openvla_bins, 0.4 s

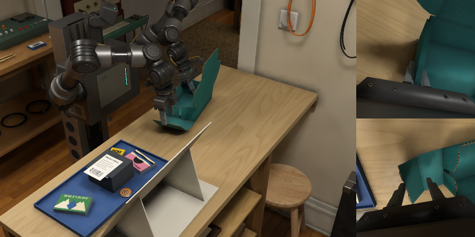R -42 -7 1700, 8 77 63, 40 -61 69, 55. L 81 -124 1976, 40 84 36, -40 52 -76, 9. Base. Camera 1879, -1 -83 -56

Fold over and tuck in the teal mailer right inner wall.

114 147 106 152 140 111 78 128 128 128 128 128 128 15 128 128 128
